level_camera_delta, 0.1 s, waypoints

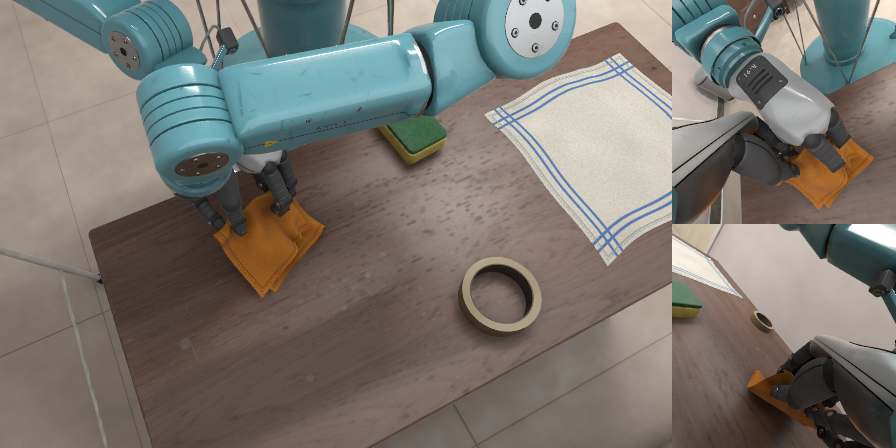R -71 536 317, 20 96 -20, 69 -29 -66, 1, tips 17 40 123, 22 55 126, 4 56 125. L -121 523 276, 25 94 -23, 68 -34 -65, 1, tips 16 -35 125, 26 -50 125, 4 -51 126. Camera 1099, 0 89 46, 100 0 0

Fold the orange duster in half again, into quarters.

R522474479503500503499t500515494i499487495m500494497 L523473478508500508499t502475491i493514494m501510495
